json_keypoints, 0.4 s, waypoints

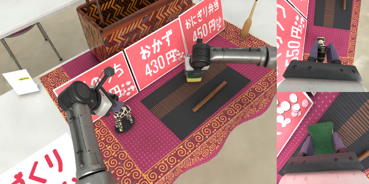R 693 -194 735, 32 -24 -91, -61 -80 0, 54. L 674 221 880, -1 -64 -77, -100 1 0, 27. Camera 253 377 1509, 52 -31 -80, -60 -80 -8
{"right": {"points": [654.6, -164.3, 844.8, 715.6, -164.1, 735.1, 670.8, -223.0, 735.0]}, "left": {"points": [675.2, 298.3, 972.3, 650.4, 221.5, 880.4, 697.7, 220.8, 880.4]}}

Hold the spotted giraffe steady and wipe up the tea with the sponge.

{"right": {"points": [654.0, -164.5, 844.0, 727.2, -148.4, 734.3, 658.1, -239.1, 734.2]}, "left": {"points": [674.5, 298.7, 971.9, 621.1, 222.4, 879.8, 726.4, 220.9, 880.1]}}
